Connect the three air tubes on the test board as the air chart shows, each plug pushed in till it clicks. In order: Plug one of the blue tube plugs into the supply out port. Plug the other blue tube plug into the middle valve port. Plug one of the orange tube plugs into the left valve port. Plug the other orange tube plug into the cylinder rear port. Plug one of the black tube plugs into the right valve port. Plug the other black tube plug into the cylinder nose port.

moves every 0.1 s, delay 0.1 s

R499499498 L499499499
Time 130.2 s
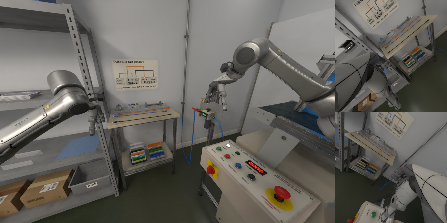C522 R556543375500600499475501597104t509490633i525612635m507613635r489613631e625537311 L420564364498600500525500403104t509510633i525388635m506387635r489387631e373564286 E485522

hold
L499500498
R500499499e500499501 Le500500500
Re501497500 Le500499499
Re501496500 L500499499e500498499
Re501495500 Le500498499
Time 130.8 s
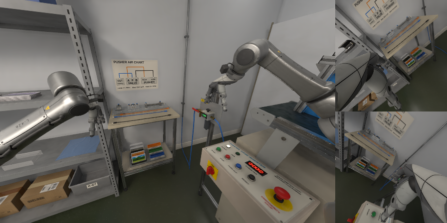C522 R556544375500600499475501597104t509490633i525612635m507613635r489613631e626538311 L419565364498600500526500403104t509510633i525388635m506387635r489387631e373565285 E485522

R499500499e502494499 Le499497498
Re503493499 Le499496498
Re503492499 L499500498e499496497
Re503490498 Le499496497
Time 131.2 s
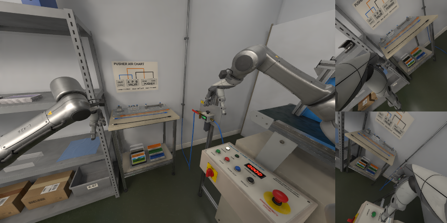C522 R556549375500600499475501597104t509490633i525612635m507613635r489613631e627539310 L420570364498600500525500403104t509510633i525388635m506387635r489387631e372568285 E485522

Re503490497 Le499495497
Re503490498 L499500499e499495497
Re504488498 Le499493496
Re504486497 Le499493496
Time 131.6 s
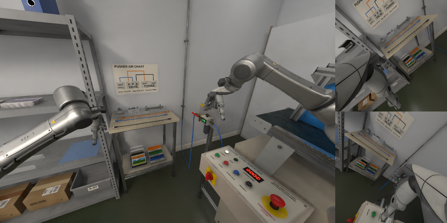C522 R556555375500600499475501597104t509490633i525612635m507613635r489613631e629541308 L419576364498600499526500403104t509510633i525388635m506387635r489387631e372572283 E485522

Re504487497 Le499493496
Re503488498 Le500494496
Re503487498 Le500493496
Re503487498 Le500492496
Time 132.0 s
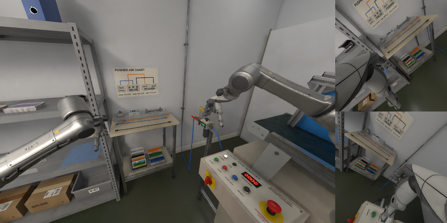C522 R556564375500600499475501597104t509490633i525612635m507613635r489613631e631544306 L420585364498600499525500403104t509510633i525388635m506387635r489387631e371578281 E485522

Re502487498 Le500492495
Re502486499 Le500492495
Re502485499 Le500492495
Re502486499 Le501492496
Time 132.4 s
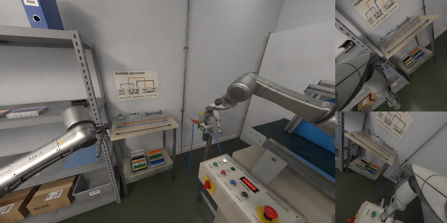C522 R556572375500600499475501597104t509490633i525612635m507613635r489613631e633545304 L420593364498600499525500403104t509510633i525388635m506387635r489387631e371582279 E485522

Re502487499 Le501492496
Re501487500 Le501492496
Re501488500 Le501492496
Re501488501 Le501492496
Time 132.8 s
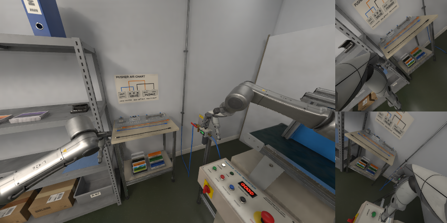C522 R556582375500600499475501597104t509490633i525612635m507613635r489613631e634548303 L420603364498600499525500403104t509510633i525388635m506387635r489387631e371588277 E485522

Re501488501 Le501491496
Re500488501 Le502491496
Re500488501 Le502491496
Re500488501 Le502491496
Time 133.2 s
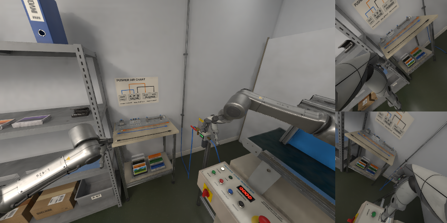C522 R556590375500600499475502597104t509490633i525612635m507613635r489613631e635551302 L420611364498600499525500403104t509510633i525388635m506387635r489387631e371592275 E485522

Re500489502 Le502491496
Re500489502 Le502491496
Re500489502 Le502491496
Re499490502 Le502491496
